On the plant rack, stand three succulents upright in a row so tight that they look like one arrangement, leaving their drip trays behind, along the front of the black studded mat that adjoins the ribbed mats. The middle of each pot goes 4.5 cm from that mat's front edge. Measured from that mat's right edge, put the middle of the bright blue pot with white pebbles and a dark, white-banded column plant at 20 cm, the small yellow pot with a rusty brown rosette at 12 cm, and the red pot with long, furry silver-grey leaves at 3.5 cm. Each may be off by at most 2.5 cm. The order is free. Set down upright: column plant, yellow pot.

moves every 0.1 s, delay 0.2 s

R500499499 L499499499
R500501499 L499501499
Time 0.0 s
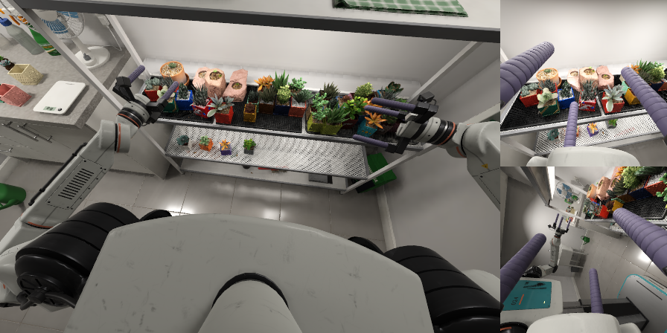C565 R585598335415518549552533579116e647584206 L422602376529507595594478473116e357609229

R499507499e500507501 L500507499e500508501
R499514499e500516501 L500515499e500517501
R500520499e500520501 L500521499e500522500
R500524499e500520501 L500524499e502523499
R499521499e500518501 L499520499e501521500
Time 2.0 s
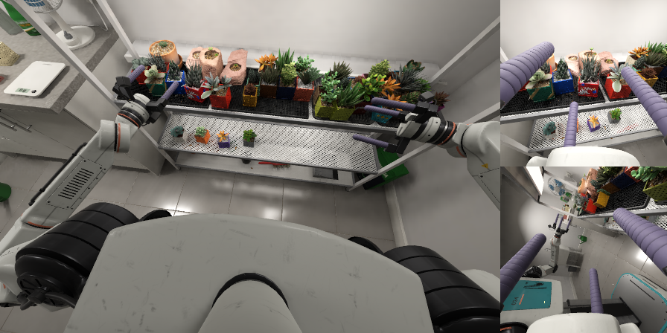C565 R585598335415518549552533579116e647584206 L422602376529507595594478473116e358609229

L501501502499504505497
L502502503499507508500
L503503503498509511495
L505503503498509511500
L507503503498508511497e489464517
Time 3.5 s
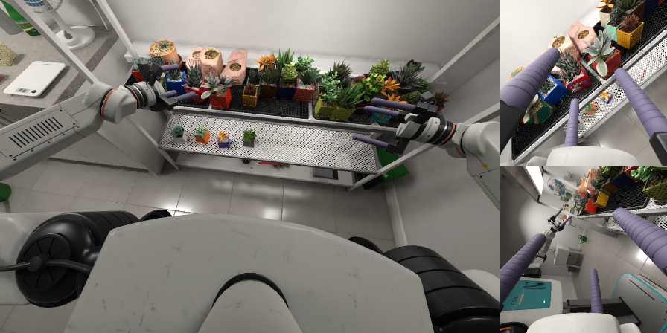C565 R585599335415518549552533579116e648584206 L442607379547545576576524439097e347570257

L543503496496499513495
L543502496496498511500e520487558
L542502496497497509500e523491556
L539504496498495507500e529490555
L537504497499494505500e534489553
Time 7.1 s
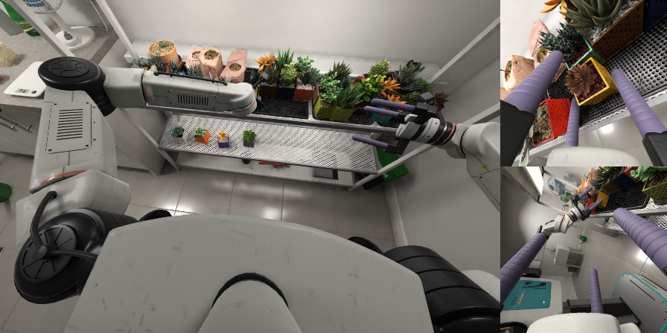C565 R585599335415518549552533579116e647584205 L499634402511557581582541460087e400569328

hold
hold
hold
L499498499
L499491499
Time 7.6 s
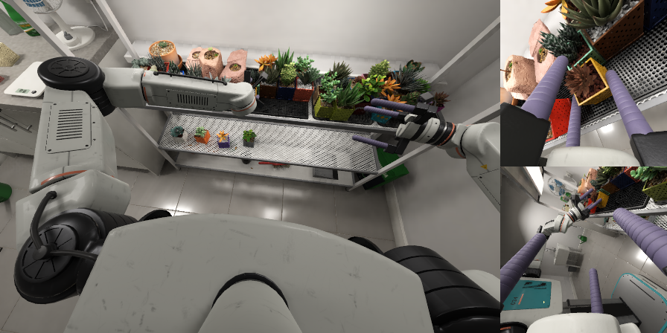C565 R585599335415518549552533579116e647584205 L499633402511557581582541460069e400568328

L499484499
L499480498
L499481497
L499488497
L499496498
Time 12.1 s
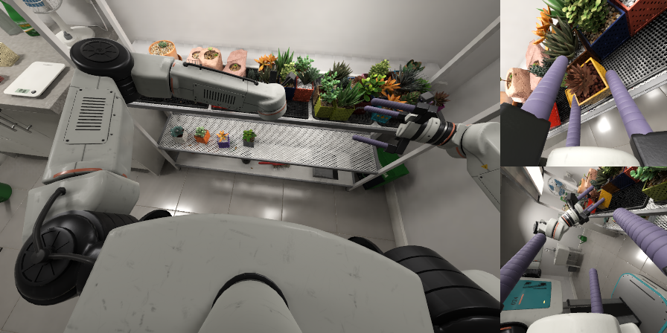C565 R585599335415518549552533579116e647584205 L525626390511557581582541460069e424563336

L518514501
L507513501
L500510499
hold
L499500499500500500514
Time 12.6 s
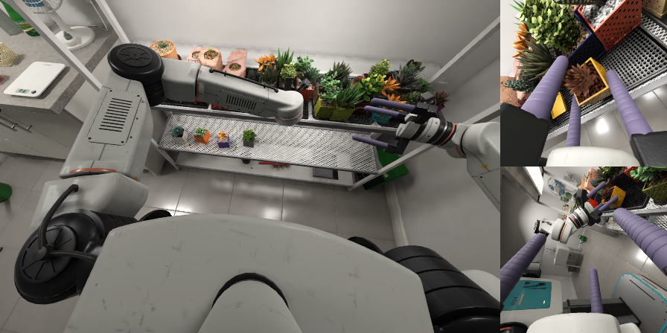C565 R585599335415518549552533579116e647584205 L535633390512557581582541459069e433568337

L499499500500500500510
hold
hold
hold
L499499499
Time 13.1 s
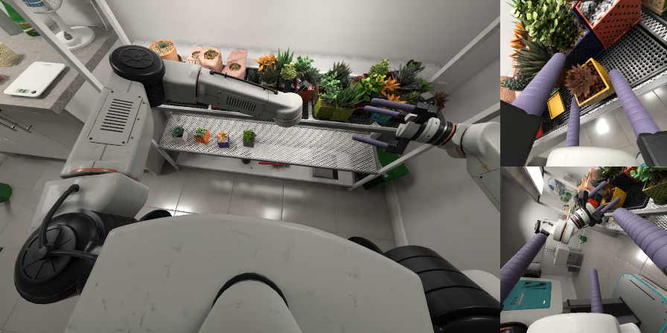C565 R585599335415518549552533579116e647584205 L535634391512557581582541459079e433568337

hold
hold
hold
hold
hold
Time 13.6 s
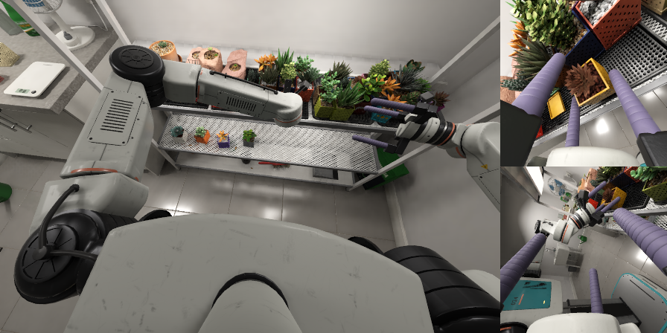C565 R585599335415518549552533579116e647584205 L535634391512557581582541459079e433568337

hold
hold
hold
hold
hold
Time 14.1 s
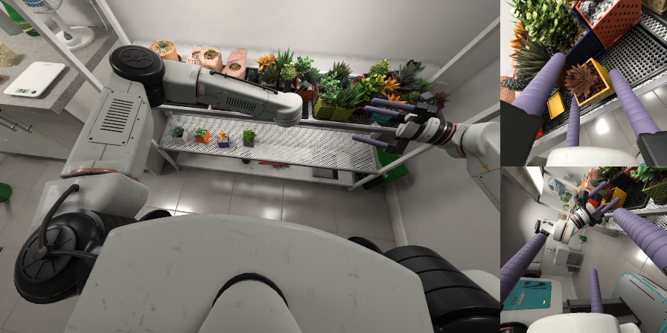C565 R585599335415518549552533579116e647584205 L535634391512557581582541459079e433568337

L498494492
L496487483500499500505e498495500
L492480475499498500500e495488499
Re501501502 L486478472496497500509
L476481481492493501500
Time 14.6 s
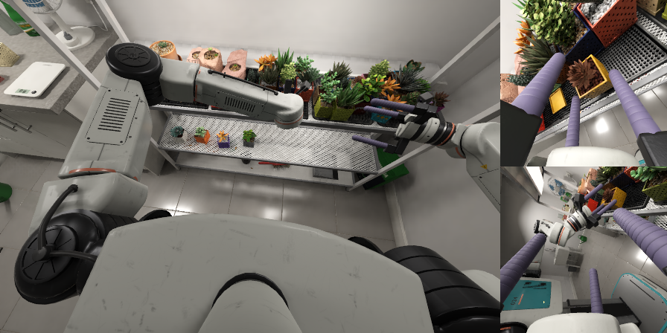C565 R585598335415518549552533579116e647584205 L533628384511558581582540460084e432564336

L468484494489489501507
L465490500487487501500
L465490504487487501505
L466491507487487501500
L467492509488486501503e490498498
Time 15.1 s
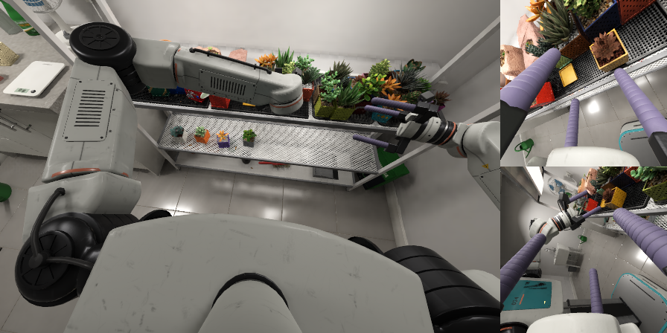C565 R585598335415518549552533579116e647584205 L517620380496573569589534469100e423556335

L467494512488486502500
L468496514488487502503
L468495516489487502500
L469495516489486502503
L469495515489486502500
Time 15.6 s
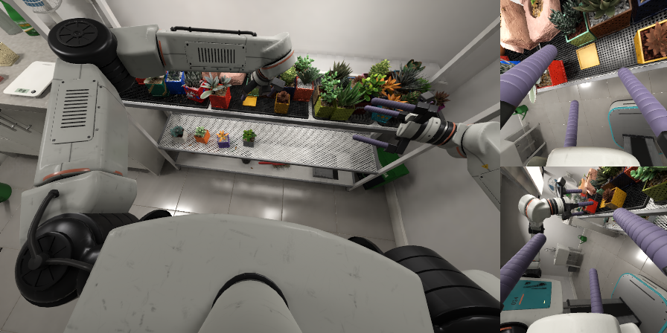C565 R585599335415518549552533579116e647584205 L500618388478586547594532485106e418554333

L470495515489487501500
L473497513490488501500
L475498511490488501500
L478500509491488500500
L480501508492489499504
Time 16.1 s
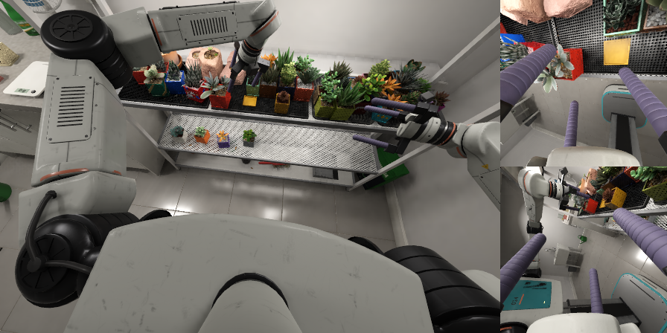C565 R585599335415518549552533579116e647584205 L485616396468592521595533502109e420551333

L484501506494492500500
L489500503496495500500
L495500501498497500497
hold
L499499499
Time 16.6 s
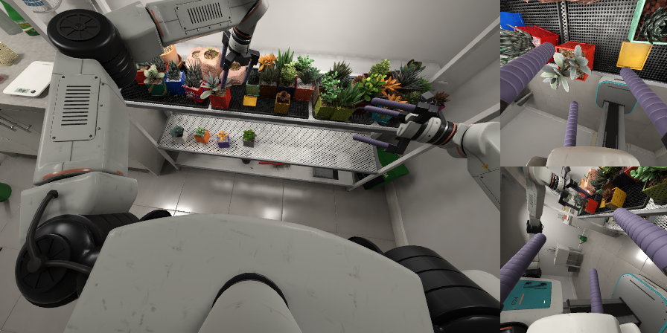C565 R585599334415518549552533579116e647584205 L478617399466594506594533511113e422551334

hold
hold
hold
hold
hold
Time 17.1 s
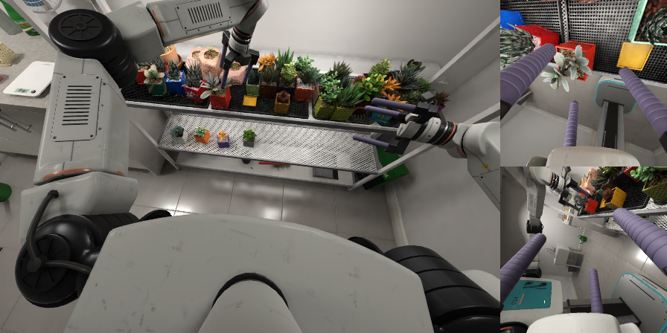C565 R585599334415518549552533579116e647584205 L478617399466594506594533512110e422551334

hold
hold
hold
hold
hold
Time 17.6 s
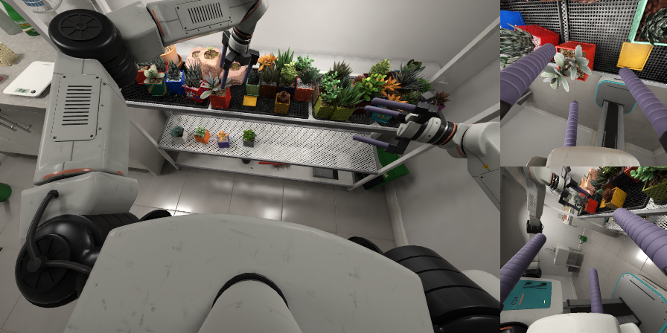C565 R585599334415518549552533579116e647584205 L478617399466594506594533512110e422551334

hold
hold
hold
hold
hold
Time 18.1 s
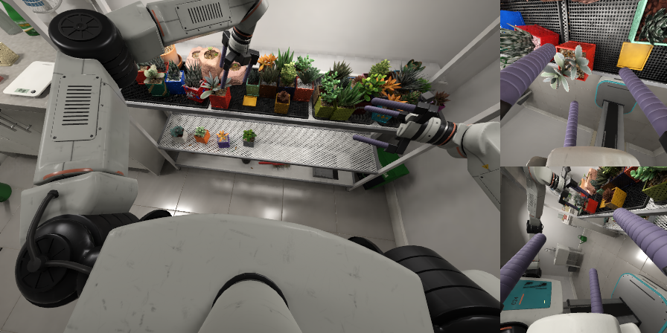C565 R585599334415518549552533579116e647584205 L478617399466594506594533512110e422551334

hold
L496506499
L493514499500501500500
L491521499
L490525500
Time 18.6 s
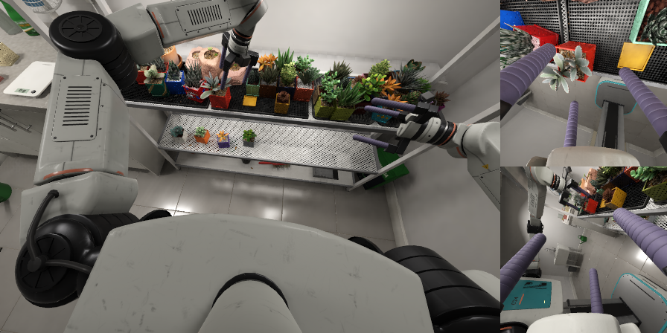C565 R585599335415518549552533579116e647584205 L477620399466594506594533511110e421553334

L489526500
L489526500
L491522500
L493517500
L494514500
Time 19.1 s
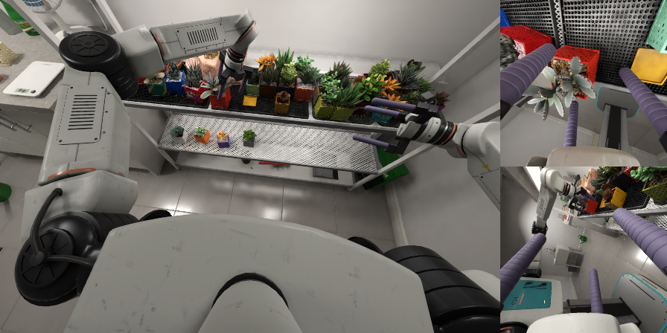C565 R585599334415518549552533579116e647584205 L472635400466594506594533511110e418561334

L494511500
L496505500
hold
hold
L499499499500500499473
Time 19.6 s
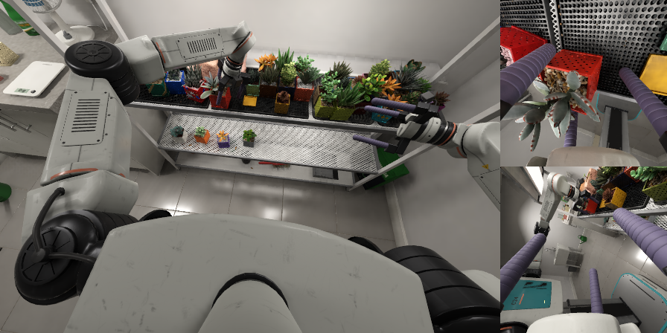C565 R585599334415518549552533579116e647584205 L470640400466594506594533511110e416564334

L499499499
L499499499500500500500e501505500
hold
hold
hold
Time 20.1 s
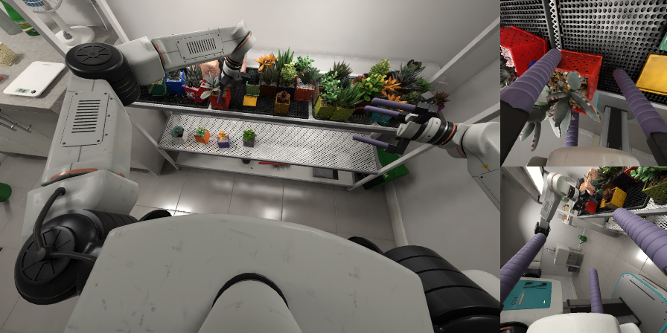C565 R585599334415518549552533579116e647584205 L470640400467594506594533511092e416565334

hold
hold
hold
hold
hold
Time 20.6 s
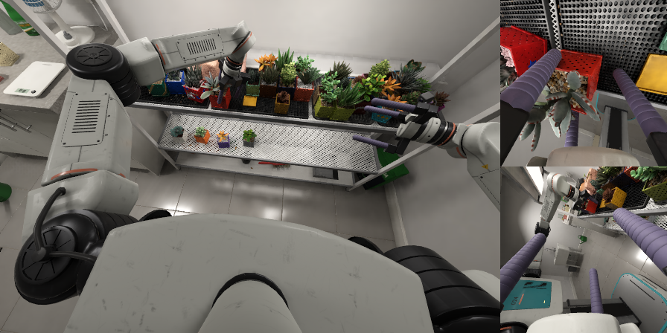C565 R585599335415518549552533579116e647584205 L470640400467594506594533511092e416565334

hold
hold
hold
hold
hold
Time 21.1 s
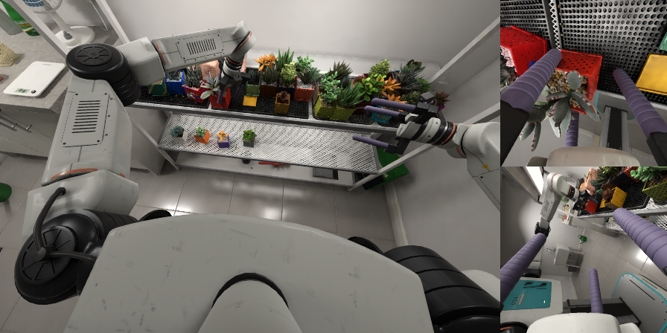C565 R585599335415518549552533579116e647584205 L470640400467594506594533511092e416565334

hold
hold
hold
hold
hold
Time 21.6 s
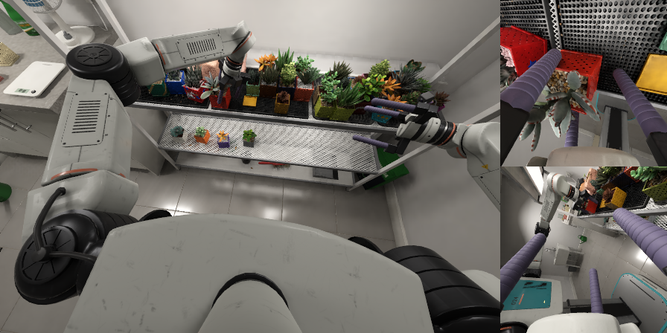C565 R585599335415518549552533579116e647584205 L470640400467594506594533511092e416565334

hold
hold
hold
hold
hold
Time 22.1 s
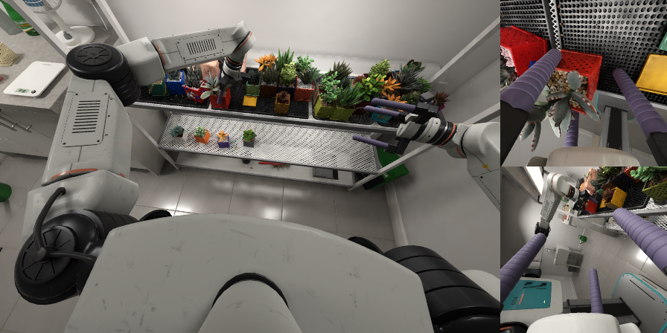C565 R585599335415518549552533579116e647584205 L470640400467594506594533511092e416565334

hold
hold
hold
hold
hold
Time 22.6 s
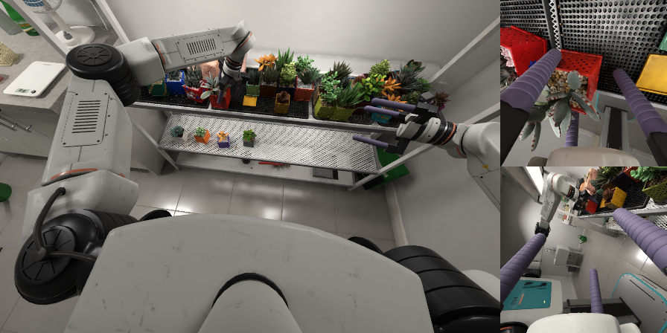C565 R585599335415518549552533579116e647584205 L470640400467594506594533511092e416565334

hold
hold
hold
hold
hold
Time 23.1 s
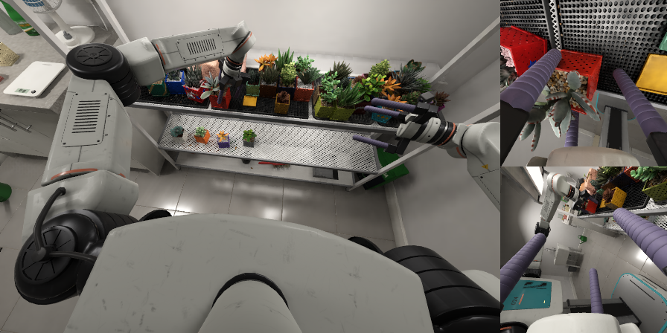C565 R585599335415518549552533579116e647584205 L470640400467594506594533511092e416565334

hold
hold
hold
hold
hold
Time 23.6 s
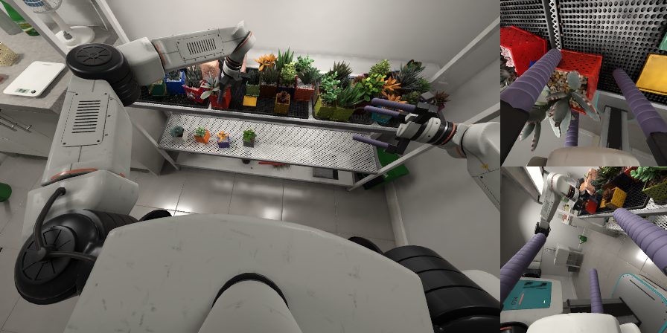C565 R585599335415518549552533579116e647584205 L470640400467594506594533511092e416565334

hold
hold
hold
hold
hold
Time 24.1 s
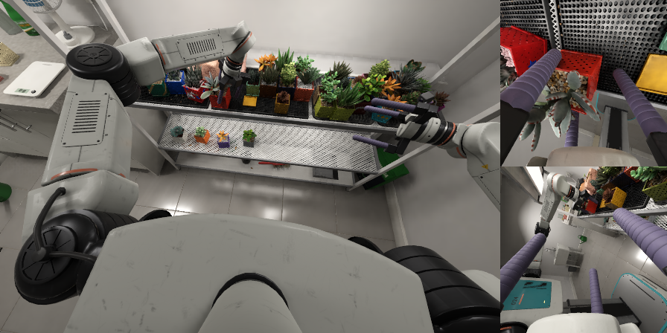C565 R585599335415518549552533579116e647584205 L470640400467594506594533511092e416565334

hold
hold
hold
hold
L499498499
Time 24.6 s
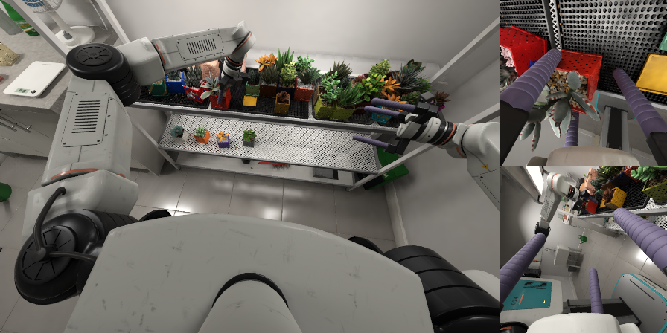C565 R585599335415518549552533579116e647584205 L470640400467594506594533511092e416565334

L499492499
L500484499
L501479499
L501480498
L500487498
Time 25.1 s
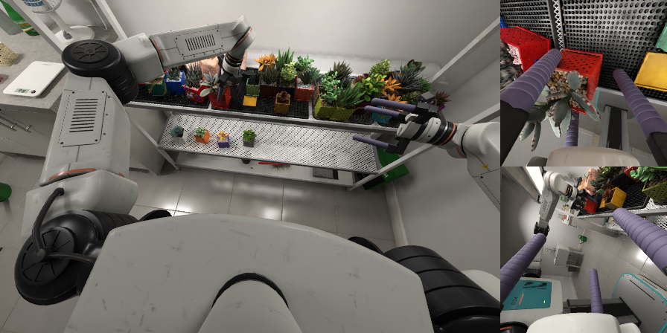C565 R585599334415518549552533579116e647584205 L470635400467594506594532511092e416562333

hold
hold
hold
hold
L499498499
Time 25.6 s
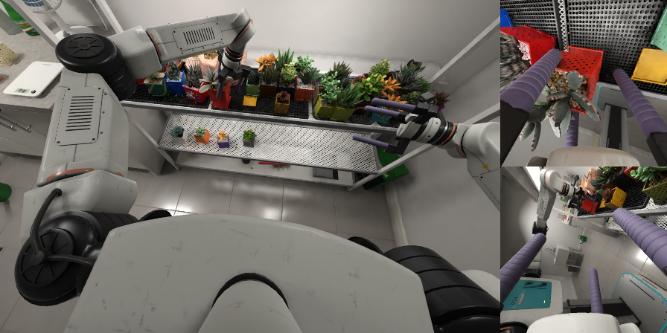C565 R585599334415518549552533579116e647584205 L471632400467594506594533511092e416560333

hold
hold
hold
hold
hold
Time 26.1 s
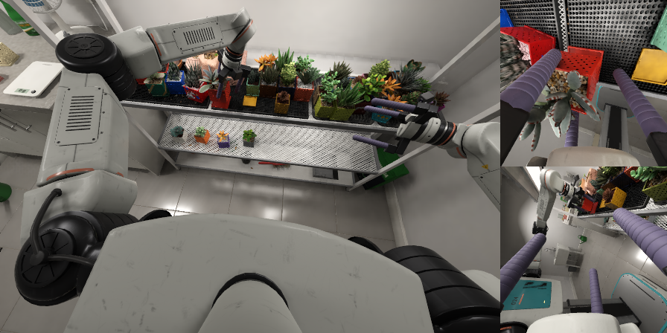C565 R585599334415518549552533579116e647584205 L471632400467594506594533511092e416560333

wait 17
L507498494500502500500
L517498489500504500500
L528497482500506501500
L536497476500508501500
L539498474500512500500
L537498474500515500500
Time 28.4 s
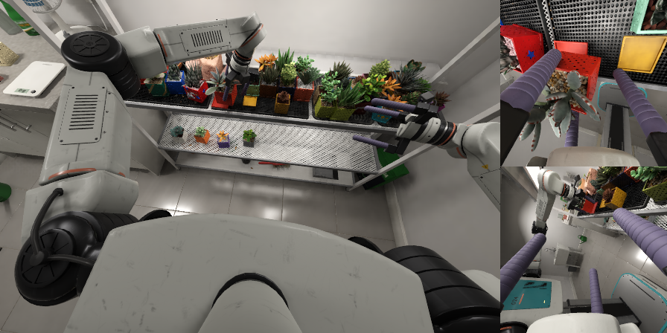C565 R585599334415518549552533579116e647584205 L483632393467594509594533502092e421559334

L531497477500517500500
L525498480500517500500
L522499482500517499500
L521499483500517499500
L520498482500517500500
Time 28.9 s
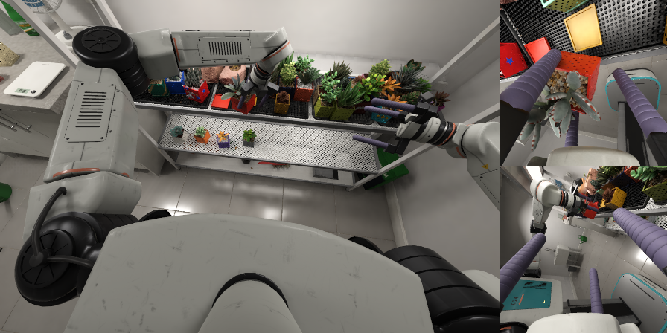C565 R585599334415518549552533579116e647584205 L500632381472594520590533472092e426558335

L521498482500517500500e507502501
L521498482500517500500
L521498482500518500500
L521498483500518500500
L522498482500517500500
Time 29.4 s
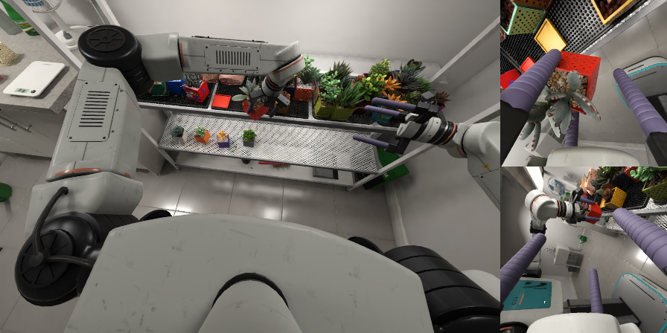C565 R585598335415518549552533579116e647584205 L512631371480594528576533443092e428558336

L523498483500517500500
L525498485500517500500
L528499487500517500500
L531499490500517500500
L534499494500518500500
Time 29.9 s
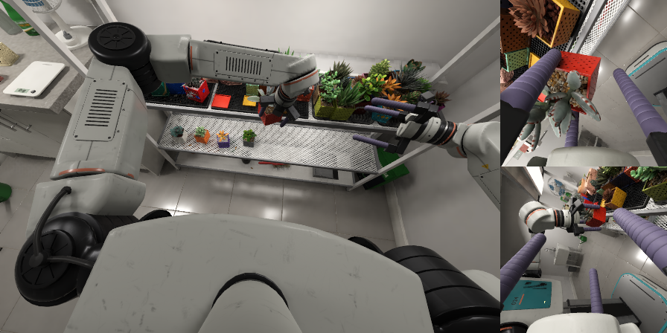C565 R585598335415518549552533579116e647584205 L526631363490594533553533421092e435557336

L537499496500518500500
L541499499501517499500e528507499
L541499504501516499500e529508498
L535499514501514499500e527508498
L528499525501510499500e523507497
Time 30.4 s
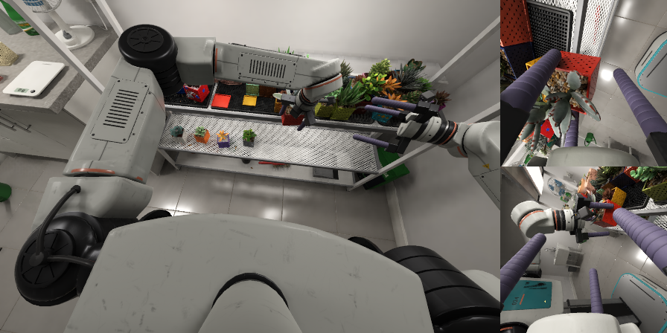C565 R585598335415518549552533579116e647584205 L548631362501594534523532408092e450558336

Re501498502 L516502533501505499500e518510499
L506503535
L502507529
L500514519
L499513509
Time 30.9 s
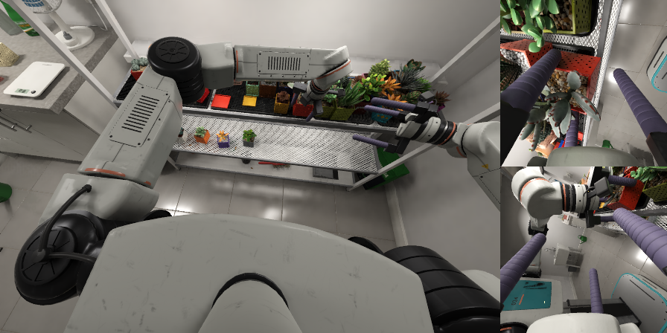C565 R584599335415518549552533579116e646584205 L557635378505594533514532406092e459564334

L498509502
L498503500
L498499500500500500514
L498499500500500500506
hold
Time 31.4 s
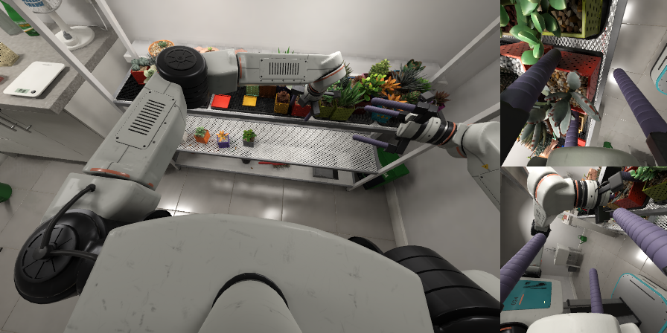C565 R584598335415518549552533579116e646584205 L558640381505594534514533407094e460567334

hold
L499499499
hold
hold
hold
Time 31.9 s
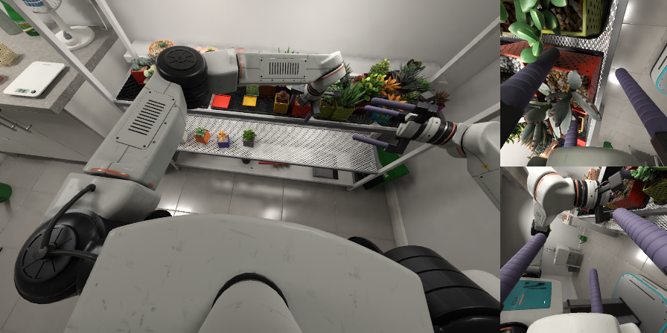C565 R584599335415518549552533579116e646584205 L558640381505594534515533407098e460567334

hold
hold
hold
hold
hold
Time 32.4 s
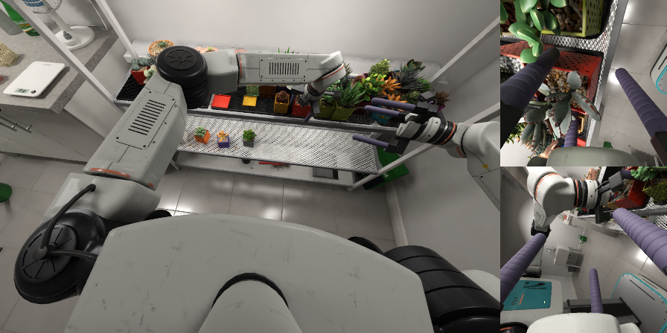C565 R584599335415518549552533579116e646584205 L558640381505594534515533407098e460567334

hold
hold
L498490496
L498480492
L498471489
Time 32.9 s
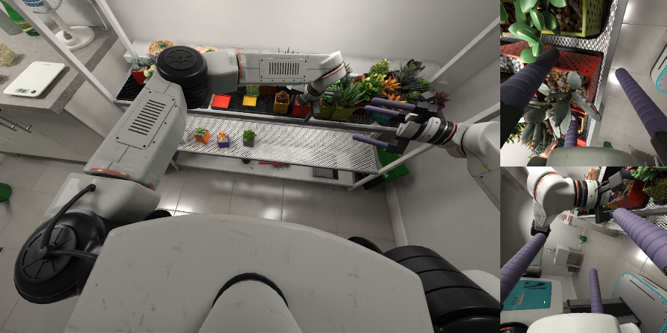C565 R584599335415518549552533579116e646584205 L557639381505594534515533407098e459566334

L496466486
L491463483503499499500
L485466481507498498504
L479471479511497498500
L475475478513496498500
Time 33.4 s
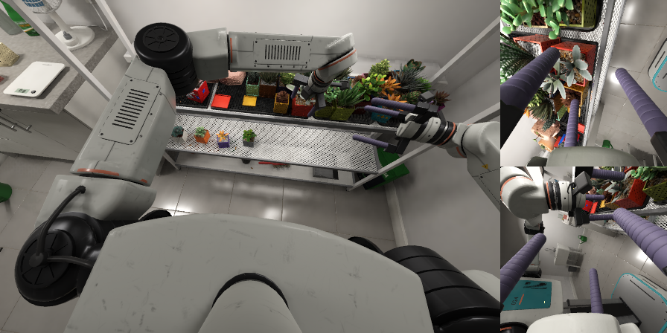C565 R584599335415518549552533579116e646584205 L554621373506592539517538409098e452554335

L469476479514495496497
L463476482514493495500e466485498
L456478489511491493500e459490497
L452481498507489490500
L450486508503488489500
